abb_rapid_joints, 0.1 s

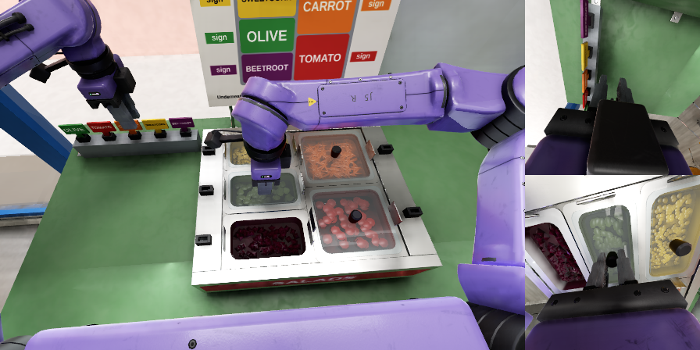R joints 104 29 84 117 70 103 -34, 377 -27 909, 0 0 -100, 100 -2 0, 21. L joints 109 53 82 95 -38 -119 -8, 526 258 972, 1 0 -100, -100 0 -1, 21. Torso joints 658. Base. Head -4 58. Camera 119 -5 1359, 53 -4 -85, -7 -100 0
T_ROB_R: MoveAbsJ [104.4,28.5,84.3,116.6,69.6,103.4,-34.4], vmax, fine, tool0;
T_ROB_R: g_MoveTo 20.5;
T_ROB_L: MoveAbsJ [109.2,52.6,82.4,94.7,-37.7,-118.9,-7.9], vmax, fine, tool0;
T_ROB_L: g_MoveTo 21.2;
Set_torso [657.8];
Set_base [0.0,0.0,0.0];
Set_head [-4.1,58.0];

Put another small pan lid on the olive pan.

T_ROB_R: MoveAbsJ [104.4,28.5,84.3,116.6,69.7,103.4,-34.5], vmax, fine, tool0;
T_ROB_R: g_MoveTo 40.5;
Set_head [-4.1,57.9];
